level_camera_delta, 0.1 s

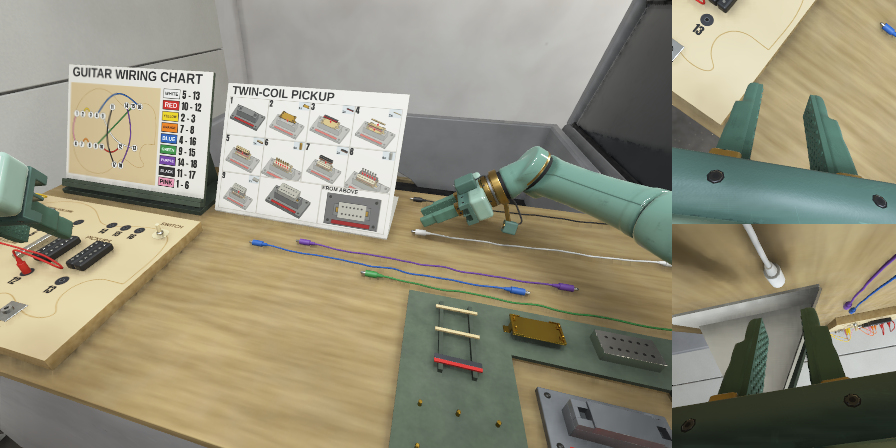R 193 372 580, -79 57 20, -24 0 -97, 27. L -324 205 292, -10 79 61, 99 0 16, 33. Base. Head -26 34. Camera 420, 0 56 83, 100 0 0

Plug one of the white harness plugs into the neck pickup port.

R499516501500499499503 L500500500
